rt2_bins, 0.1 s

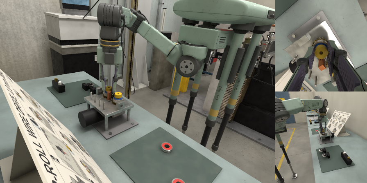R 654 -52 126, 0 -1 -100, -86 52 0, 24. Base. Camera 958 459 390, -60 -68 -43, -77 63 9

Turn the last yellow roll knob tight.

0 128 128 128 128 128 128 172 128 128 128
